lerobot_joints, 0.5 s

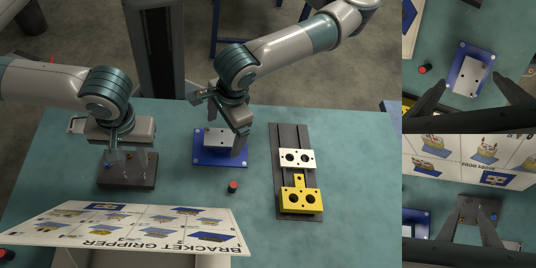R joints 91 38 -88 101 -89 92 -97, 616 -196 118, 0 0 -100, -34 -94 0, 42. L joints 87 22 -88 99 -93 91 -2, 587 47 83, -1 1 -100, -98 -17 1, 115. Torso joints 704. Base. Camera 944 -152 756, -48 18 -86, 30 95 3
{"right_j1.pos": 90.6, "right_j2.pos": 38.4, "right_j3.pos": -87.7, "right_j4.pos": 101.0, "right_j5.pos": -89.2, "right_j6.pos": 92.2, "right_j7.pos": -97.2, "right_grip.pos": 33, "left_j1.pos": 87.0, "left_j2.pos": 21.8, "left_j3.pos": -88.2, "left_j4.pos": 99.5, "left_j5.pos": -92.5, "left_j6.pos": 91.5, "left_j7.pos": -2.3, "left_grip.pos": 90, "t1.pos": 704.3, "forward.pos": 0.0, "left.pos": 0.0, "turn_left.pos": 0.0}

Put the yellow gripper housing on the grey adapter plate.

{"right_j1.pos": 90.6, "right_j2.pos": 38.4, "right_j3.pos": -87.7, "right_j4.pos": 101.0, "right_j5.pos": -89.2, "right_j6.pos": 92.2, "right_j7.pos": -97.2, "right_grip.pos": 33, "left_j1.pos": 88.8, "left_j2.pos": 23.2, "left_j3.pos": -86.9, "left_j4.pos": 86.9, "left_j5.pos": -91.4, "left_j6.pos": 92.9, "left_j7.pos": 5.1, "left_grip.pos": 90, "t1.pos": 704.2, "forward.pos": -0.1, "left.pos": 0.0, "turn_left.pos": 0.0}
